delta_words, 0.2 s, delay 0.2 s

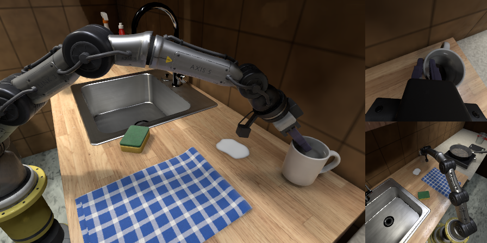R 300 323 384, 70 71 4, 5 1 -100, 13. Camera 1320, 0 56 83, 100 0 0

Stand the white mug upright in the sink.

R left 18 up 39 away 10 tipnear 1 ccw 1 close 5
